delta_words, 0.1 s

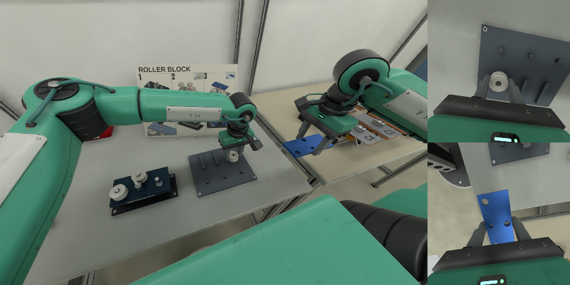R 291 318 303, 0 100 0, -31 0 95, 59. L 75 430 346, 0 100 0, -95 0 -31, 41. Base. Camera 464, 0 72 69, 100 0 0

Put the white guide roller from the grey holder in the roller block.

R up 1 close 10 L left 8 up 33 near 6 close 10 B500500500
